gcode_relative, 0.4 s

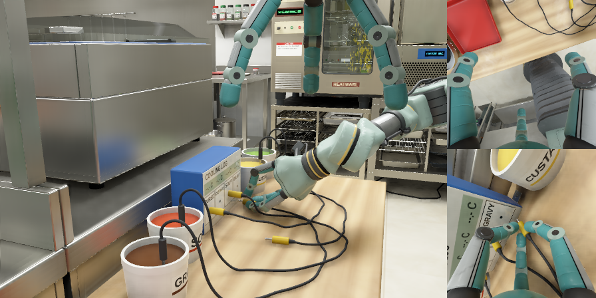R 633 -356 18, 78 -25 -57, -55 17 -82, 12, tips 0 -13 146, 12 7 147, -12 7 147. L 519 44 288, 0 0 -100, 0 -100 0, 142, tips 0 82 147, 71 -41 147, -71 -41 147. Camera 514 453 328, 21 -95 -24, -98 -22 -1

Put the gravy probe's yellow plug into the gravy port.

T1 G91 G1 X-2.4 Y0.3 Z9.1 A0.2 B0.1 C1.1 S0.0
T1 M100 (middle) 1.0 0.0 -0.9
